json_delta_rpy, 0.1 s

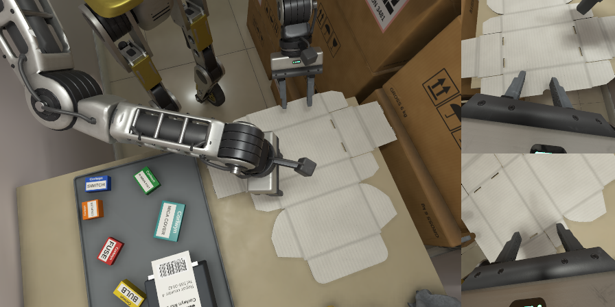R 594 -95 78, 30 30 -91, 71 -71 0, 72. L 497 78 51, 57 -29 -77, -65 -73 -21, 50. Base. Camera 607 -250 642, -20 19 -96, 67 74 1

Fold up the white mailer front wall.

{"left": {"position": {"x": -1.2, "y": 2.0, "z": -0.2}, "rotation": {"roll": 2.5, "pitch": -0.5, "yaw": -3.4}, "grip": 0.48}}
